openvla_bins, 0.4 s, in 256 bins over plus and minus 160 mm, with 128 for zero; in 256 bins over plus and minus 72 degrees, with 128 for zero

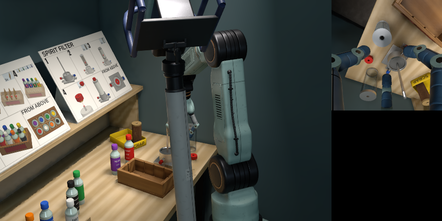R 60 87 1585, -3 92 39, -90 -19 39, 60, tips 0 -38 147, 33 19 147, -33 19 147. Base. Camera 871, -1 -92 -38

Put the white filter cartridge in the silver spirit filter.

136 155 128 127 129 126 107 128 128 128 128 128 128 128 128 128 128 128 128
